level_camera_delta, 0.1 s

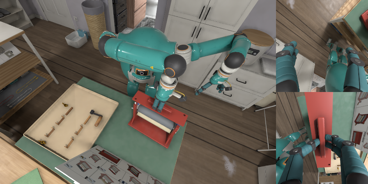R 124 509 299, 0 100 0, -52 0 -86, 10, tips 0 -13 144, 12 14 146, -12 14 145. L 445 601 453, 0 100 0, -98 0 -22, 126, tips 0 75 145, 12 -74 147, -12 -74 147. Base. Camera 782, 4 81 58, 100 -5 0

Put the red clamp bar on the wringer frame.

R501502501500501501490t500521489i500481491m500483493 L500500500
